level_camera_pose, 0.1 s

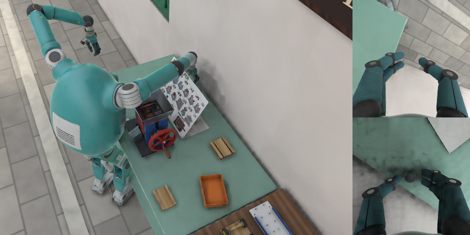R 154 1561 1608, 3 99 12, -97 0 26, 42, tips 0 -30 146, 12 29 147, -12 29 147. L -496 1408 1701, 0 100 0, -77 0 64, 30, tips 0 24 145, 12 -22 146, -12 -23 146. Base. Camera 1581, 3 77 63, 100 -4 0
R539890652503599512403500526042t500500500i500500500m500500500 L376852675500600500423500564030t500500500i500500500m500500500 B500500500

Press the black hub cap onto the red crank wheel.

R539890652503599512403500526039t500503500i500498500m500497500 Li500501500
